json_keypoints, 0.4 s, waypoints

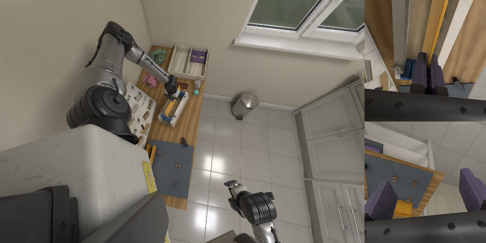R 357 -130 1190, 0 0 -100, 0 -100 0, 94. L 278 529 1031, 0 0 -100, 72 -69 0, 3. Base. Head 70 69. Camera 179 52 1807, 12 34 -93, 94 -34 0
{"right": {"points": [356.9, -130.2, 1310.3, 356.9, -73.2, 1190.3, 356.9, -187.2, 1190.3]}, "left": {"points": [278.3, 529.6, 1151.0, 286.0, 521.5, 1031.0, 269.6, 537.2, 1031.0]}, "base": [0.0, 0.0, 0.000], "head": [1.223, 1.201]}

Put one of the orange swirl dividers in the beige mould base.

{"left": {"points": [278.2, 529.6, 1129.7, 285.1, 522.2, 1009.7, 270.3, 536.4, 1009.7]}, "base": [0.0, -0.2, 0.000]}
